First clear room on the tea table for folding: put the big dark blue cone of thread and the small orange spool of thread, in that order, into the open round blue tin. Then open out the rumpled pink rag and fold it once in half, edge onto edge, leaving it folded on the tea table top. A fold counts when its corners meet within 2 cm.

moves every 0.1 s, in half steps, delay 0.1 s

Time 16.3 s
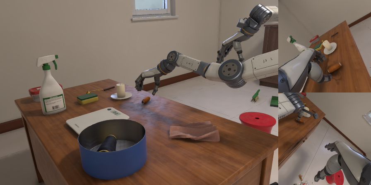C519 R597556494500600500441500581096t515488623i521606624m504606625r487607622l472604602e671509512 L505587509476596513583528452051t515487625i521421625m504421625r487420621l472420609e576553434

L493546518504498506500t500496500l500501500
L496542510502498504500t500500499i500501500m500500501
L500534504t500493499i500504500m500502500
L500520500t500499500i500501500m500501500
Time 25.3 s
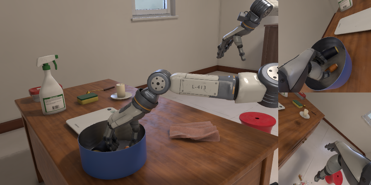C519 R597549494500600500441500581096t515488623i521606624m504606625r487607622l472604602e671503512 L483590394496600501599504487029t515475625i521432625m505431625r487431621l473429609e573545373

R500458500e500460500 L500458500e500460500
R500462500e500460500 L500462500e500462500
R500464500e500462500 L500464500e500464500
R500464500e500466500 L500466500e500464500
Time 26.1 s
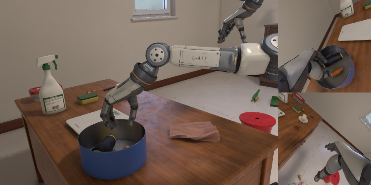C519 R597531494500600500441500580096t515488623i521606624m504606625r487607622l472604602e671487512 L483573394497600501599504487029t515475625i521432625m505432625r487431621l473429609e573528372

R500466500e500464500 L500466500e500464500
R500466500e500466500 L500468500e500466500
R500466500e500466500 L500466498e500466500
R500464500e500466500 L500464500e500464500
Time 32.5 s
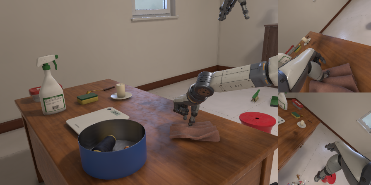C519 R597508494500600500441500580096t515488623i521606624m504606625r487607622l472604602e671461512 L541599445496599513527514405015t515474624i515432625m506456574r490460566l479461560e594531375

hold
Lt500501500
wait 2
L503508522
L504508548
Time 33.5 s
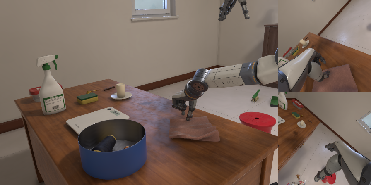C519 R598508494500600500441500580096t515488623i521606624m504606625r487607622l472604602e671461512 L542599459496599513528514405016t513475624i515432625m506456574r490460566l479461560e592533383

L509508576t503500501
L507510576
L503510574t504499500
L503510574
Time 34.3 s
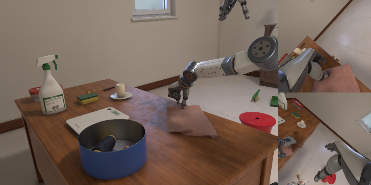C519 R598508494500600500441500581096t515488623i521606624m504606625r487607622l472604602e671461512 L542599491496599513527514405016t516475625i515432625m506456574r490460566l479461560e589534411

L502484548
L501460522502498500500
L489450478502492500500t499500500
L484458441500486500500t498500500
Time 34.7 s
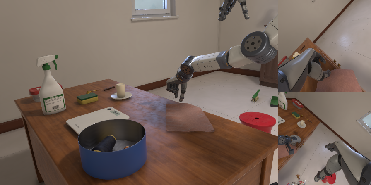C519 R597508494500600500441500580096t515488623i521606624m504606625r487607622l472604602e671461512 L541593499496599513528514405015t517474624i515432625m506456574r490460566l479461560e588530420

L477476417500482500500
L474490405502478500500
L474496397500478500500
L474496399500478500500
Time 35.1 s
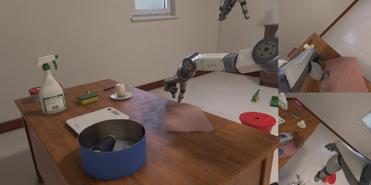C519 R597508494500600500441500580096t515488623i521606624m504606625r487607622l472604602e671461512 L536589480494599513542514410015t515474624i515432625m506456574r490460566l479461560e588533402

L474496405500478500500
L476496411500480498500
L481498433500486500500
L486500451500490500500
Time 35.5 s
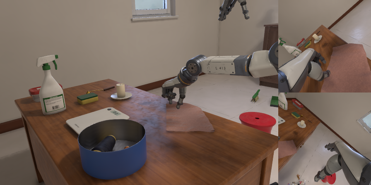C519 R597508494500600500441500580096t515488623i521606624m504606625r487607622l472604602e671461512 L531588460492599512555514418015t515474624i515432625m506456574r490460566l479461560e590533386

L493500476
hold
hold
L500500500
L498502498
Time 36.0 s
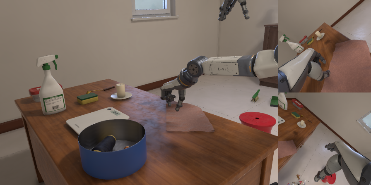C519 R597508494500600500441500581096t515488623i521606624m504606625r487607622l472604602e671461512 L529588456492599512558514420015t515474624i515432625m506456574r490460566l479461560e591532382

L491510486500498500500
L485518473
L481528463
L481534463
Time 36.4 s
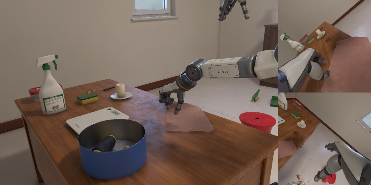C519 R597508494500600500441500580096t515488623i521606624m504606625r487607622l472604602e671461512 L527591452492599512558514420015t515474624i515432625m506456574r490460566l479461560e590531381

L487532476
L494528490
L500528498
L502528500
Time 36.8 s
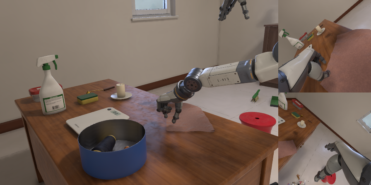C519 R597508494500600500441500580096t515488623i521606624m504606625r487607622l472604602e671461512 L525598447492599512558514420015t515474624i515432625m506456574r490460566l479461560e590531382

L500516500
L502508498498500500500
hold
Lt499501500
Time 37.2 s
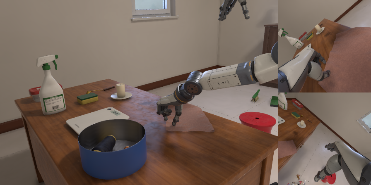C519 R598508494500600500441500580096t515488623i521606624m504606625r487607622l472604602e671461512 L524600448492599511558514420015t516474624i515432625m506456574r490460566l479461560e590531383

L504508502
L513508518
L525508535
L536508547
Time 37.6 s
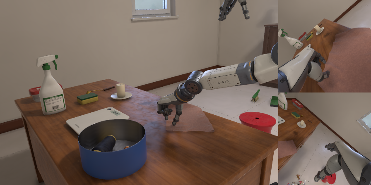C519 R598508494500600500441500580096t515488623i521606624m504606625r487607622l472604602e671461512 L526600450491599511558514420016t513475624i515432625m506456574r490460566l479461560e590532384

L540508552
L540508552t504501501
L540510552
L540510552t505501501
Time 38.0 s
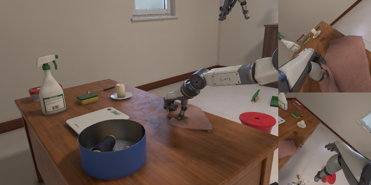C519 R597508494500600500441500581096t515488623i521606624m504606625r487607622l472604602e671461512 L533599460491599511558514420015t512474624i515432625m506456574r490460566l479461560e593536388

L542510552
L542510550t506502501
L542510554t506503501
L540512554500500498500t506503501
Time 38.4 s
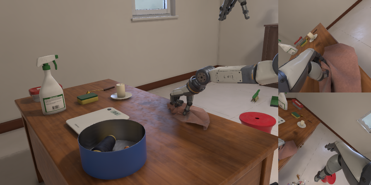C519 R598508494500600500441500580096t515488623i521606624m504606625r487607622l472604602e671461512 L541599471491599511558514420014t513473624i515432625m506456574r490460566l479461560e598540394

L540512552t506503501
L534512555
L524512557t506503501
L504512558
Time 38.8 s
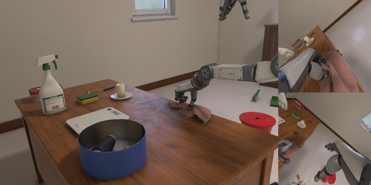C519 R598508494500600500441500580096t515488623i521606624m504606625r487607622l472604602e671461512 L547599483491599511558514420016t515475625i515432625m506456574r490460566l479461560e602542403

L488514555
L480514545
L481514533t504497500
L489514516t502495499
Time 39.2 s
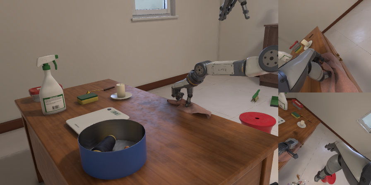C519 R598508494500600500441500581096t515488623i521606624m504606625r487607622l472604602e671461512 L544599494492599511558513420020t518480625i515432625m506456574r490460566l479461560e599540415

L498514504t501494499
Lt500494499
Lt499495499
Lt497496499i500503499
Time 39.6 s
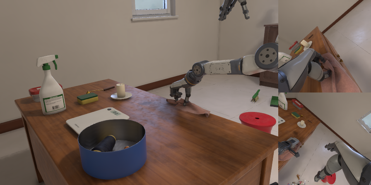C519 R598508494500600500441500580096t515488623i521606624m504606625r487607622l472604602e671461512 L543599496492599511558514420016t519476624i515432625m506456574r490460566l479461560e598538418

Lt497493499i501508499m500500498r500500498l500500498
Lt498491498i501510497m500500497r500500497l501500497
Li501508498m500500497r500500497
Lm500500497r500500497l501499497
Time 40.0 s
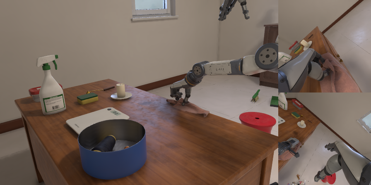C519 R597508494500600500441500580096t515488623i521606624m504606625r487607622l472604602e671461512 L544600496492599511558514420004t517468623i516441623m506456572r490460564l479461558e598538418

L506506492502498502500t499502501i499498501m500500497r500500497
L519504477506494506500t499504502i499496502m500500497r500500497l500500498
L533504463510492508500m500500497r500499498l500500498
L540504452508492506500m500500499l500500499
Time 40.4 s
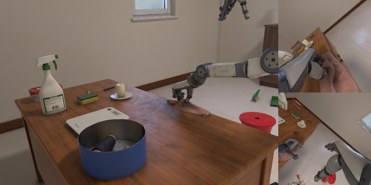C519 R597508494500600500441500580096t515488623i521606624m504606625r487607622l472604602e671461512 L546600493488598514560518422002t516465622i516440624m506456568r490460560l479460555e601540415

L540506448504492504500m500500501r500499501l500500501
L538506446502490502500m500500503r500500502l500500502
L538506446500492500500m500500503r500500503l500501502e540510446
L538506446498492500500m500500503l500501502e536504445
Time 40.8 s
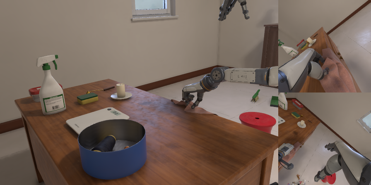C519 R597508494500600500441500580096t515488623i521606624m504606625r487607622l472604602e671461512 L554599483485597518564523427003t516465623i516439625m506456569r490459561l478460556e612546403

L536506449498492500500r500500502
L532506455t499505501l501500501e530500457
L523506465498496498500m500500501l501500501e514498461
L513506479t499506502e505498478
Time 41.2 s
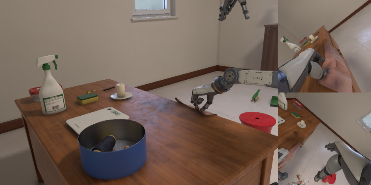C519 R597508494500600500441500580096t515488623i521606624m504606625r487607622l472604602e671461512 L561599473484597517567523429002t516465622i516439625m507457571r490459564l479461557e619546392

Lm500500501r500500501
hold
hold
Ll500500501
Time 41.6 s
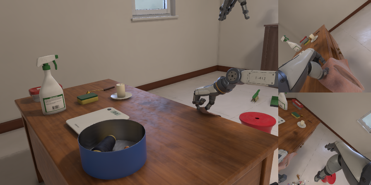C519 R597508494500600500441500581096t515488623i521606624m504606625r487607622l472604602e671461512 L562599472484597516567523430002t516465623i516439625m507457572r490459565l479461558e620546390

hold
hold
hold
hold
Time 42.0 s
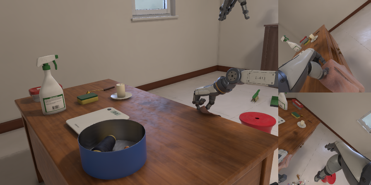C519 R597508494500600500441500580096t515488623i521606624m504606625r487607622l472604602e671461512 L562599472484597516567523430002t516465623i516439625m507457572r490459565l479461559e620546390

L486506513
L471506531498502498500
L460510544496504496500t500503501
L458512548496502496500t500507501i499493501m500500502r500501501l500500501
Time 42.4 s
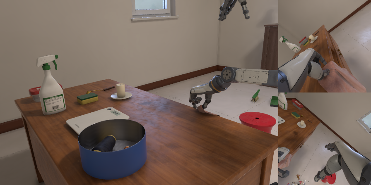C519 R598508494500600500441500581096t515488623i521606624m504606625r487607622l472604602e671461512 L558599476485598516567522429007t515469624i516439625m507457572r490459565l479461559e616546393

L456512550
L458512550498500498500t500507500
L458514550498498498500
L458514550500496500500t501501500
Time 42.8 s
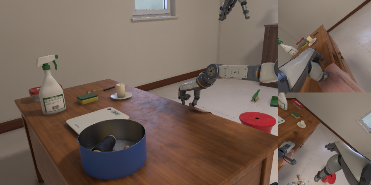C519 R598508494500600500441500581096t515488623i521606624m504606625r487607622l472604602e671461512 L549598488487598514566519428019t514478624i515432626m507457574r490460566l479461560e607544405

L458514544500494502500t502498500
L457514528500494502500t502497500
L462514491502490502500t502495500
L472514453500488502500t500494500
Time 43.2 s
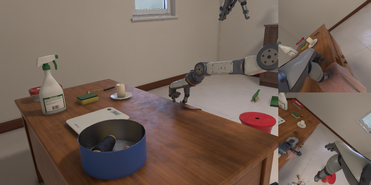C519 R598508494500600500441500580096t515488623i521606624m504606625r487607622l472604602e671461512 L540599496487598513569519430020t516479624i515432626m507457574r490460566l479461560e600539419

L475512433500488502500
L475510429500488500500
L477510431500488500500t496503501
L477508429498488500500t495505502
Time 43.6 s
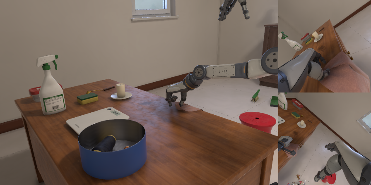C519 R597508494500600500441500580096t515488623i521606624m504606625r487607622l472604602e671461512 L534599484486598513575519436011t518470623i515432626m507457574r490460566l479461560e600540412

L477508429498490500500t495506502
L477508431498490500500t495508502
L477510429498488500500t495508501
L479510429498488500500t495509501
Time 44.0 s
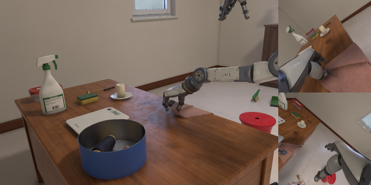C519 R598508494500600500441500580096t515488623i521606624m504606625r487607622l472604602e671461512 L529599470485598512579520442011t516471624i515432626m507457574r490460566l479461560e600541403

L479510431498490500500
L477510429498492500500t495509501
L477510429t495509500
L479510427
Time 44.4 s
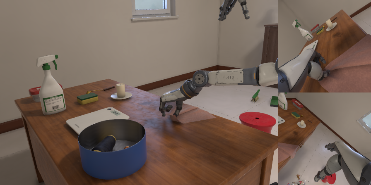C519 R598508494500600500441500580096t515488623i521606624m504606625r487607622l472604602e671461512 L524599457484598511583520448014t516473625i515432626m507457574r490460566l479461560e600541395

L479510429
L479510431
L479510429
L479508429
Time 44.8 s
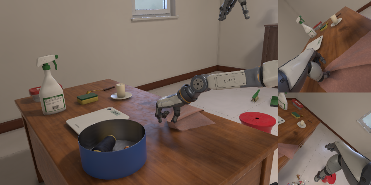C519 R598508494500600500441500580096t515488623i521606624m504606625r487607622l472604602e671461512 L519599443484598511583520448017t515476624i515432626m507457574r490460566l479461560e597537385

L479508431
L479508431t497504501
L479508431
L479508433
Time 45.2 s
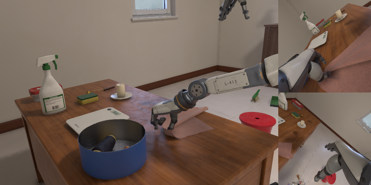C519 R598508494500600500441500580096t515488623i521606624m504606625r487607622l472604602e671461512 L514599429484598511583519448017t514476624i515432626m507457574r490460566l479461560e592530376

L484508441t497503501
L486508449
L491506466
Lt497504500
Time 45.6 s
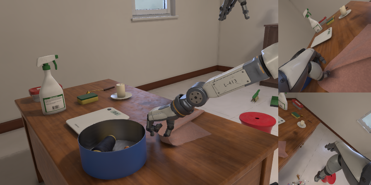C519 R598508494500600500441500580096t515488623i521606624m504606625r487607622l472604602e671461512 L510599418484598511583519448016t514475625i515432626m507457574r490460566l479461560e586522371

L502508496t498504500
hold
Lt498503500
L504504498
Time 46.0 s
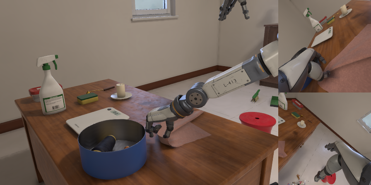C519 R598508494500600500441500580096t515488623i521606624m504606625r487607622l472604602e671461512 L510599417484598511583519448016t515475625i515432626m507457574r490460566l479461560e585520371

L504484500
L504462506
L505444528t501499500
L510442554500502500500t502497500
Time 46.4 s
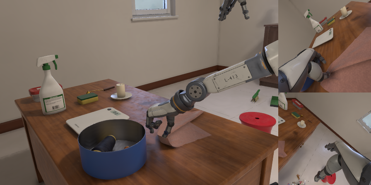C519 R597508494500600500441500580096t515488623i521606624m504606625r487607622l472604602e671461512 L510594418484598510583519448019t513478625i515432626m507457574r490460566l479461560e587520368

L513456576498504498500
L514472590498506498500
L516478597500506498500
L516480597500506498500
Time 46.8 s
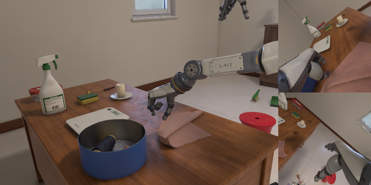C519 R597508494500600500441500581096t515488623i521606624m504606625r487607622l472604602e671461512 L513586435485598509582517445016t515475625i515432626m507457574r490460566l479461560e588524372

L516480595498506498500
L516482595498506498500
L516480595500506498500
L516480595500504498500
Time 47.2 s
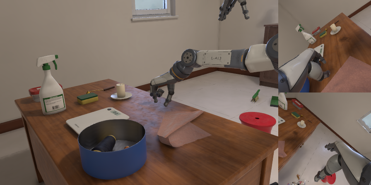C519 R597508494500600500441500581096t515488623i521606624m504606625r487607622l472604602e671461512 L517581456487599509579516441016t515475625i515432626m507457574r490460566l479461560e586529384

L514482590500504498500
L513484584500506498500
L511488566
L508492544500502500500
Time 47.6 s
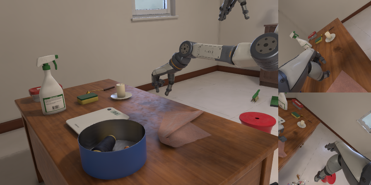C519 R597508494500600500441500581096t515488623i521606624m504606625r487607622l472604602e671461512 L520577475489599509577514438016t515475625i515432626m507457574r490460566l479461560e585530399

L505496524
L500498506
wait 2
L500502500
R500510500e500510500 L500510500e498508498
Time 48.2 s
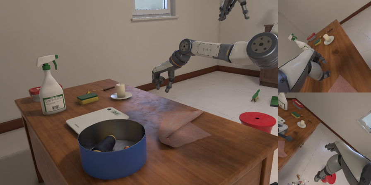C519 R597508494500600500441500580096t515488623i521606624m504606625r487607622l472604602e671461512 L521576479489599509577514438016t515475625i515432626m507457574r490460566l479461560e584530404

R500526500e500528500 L500526500e498524498
R500542500e500542500 L500542500e500538500
R500548500e500544500 L500550500e502542502
R500550500e500544500 L500550500e502542502
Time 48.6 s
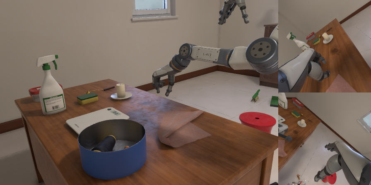C519 R597513494500600500441500580096t515488623i521606624m504606625r487607622l472604602e671466512 L521581479489599509577514438016t515475625i515432626m507457574r490460566l479461560e584535404

R500544500e500542500 L500542500e500540500
R500532500e500536500 L502532500e498538498
R500514500e502522498 Le498526498
hold
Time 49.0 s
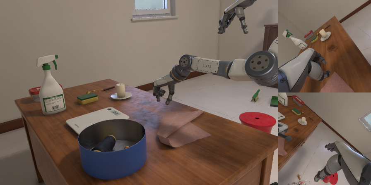C519 R597523494500600500441500580096t515488623i521606624m504606625r487607622l472604602e671476512 L521591479489599509577514438016t515475625i515432626m507457574r490460566l479461560e584544404

L498498500
hold
hold
L502516502498500498500
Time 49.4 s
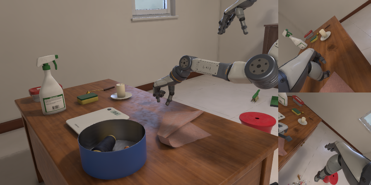C519 R597523494500600500441500581096t515488623i521606624m504606625r487607622l472604602e671476512 L521591479489599509577514438016t515475625i515432626m507457574r490460566l479461560e584545404

L502532504
L502534504
L502526500
L500526498
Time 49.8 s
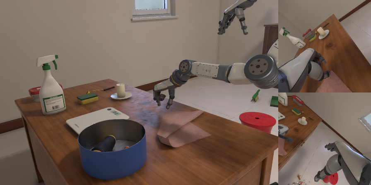C519 R597523494500600500441500581096t515488623i521606624m504606625r487607622l472604602e671476512 L522596480490599508577513438016t515475625i515432626m507457574r490460566l479461560e585545406

L500526498
L500516500
hold
hold
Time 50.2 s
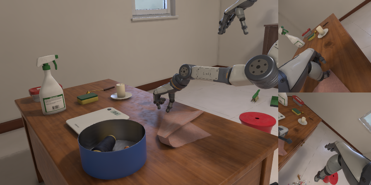C519 R598523494500600500441500580096t515488623i521606624m504606625r487607622l472604602e671476512 L521599480489599509577514438016t514475625i515432626m507457574r490460566l479461560e586546407

Lt501499500
L500512498500500502500
L484510501506500508500
L468510503511500514500
L456510504511500514500t500498500
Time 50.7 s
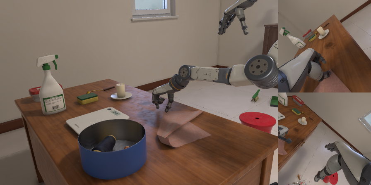C519 R598523494500600500441500580096t515488623i521606624m504606625r487607622l472604602e671476512 L519599480486598512576518438016t516476624i515432626m507457574r490460566l479461560e586546407

L454510502509500514500
L450510500506500510500t499499500
L452510498504500506500
L454510494t498502500
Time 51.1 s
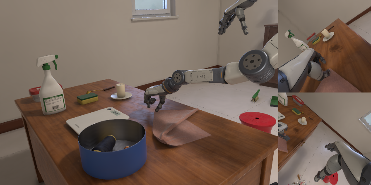C519 R598523494500600500441500580096t515488623i521606624m504606625r487607622l472604602e671476512 L509599482479596518574527439013t517472624i515432626m507457574r490460566l479461560e583543411

L460510494
L474508493t497504501
Lt496505501
hold
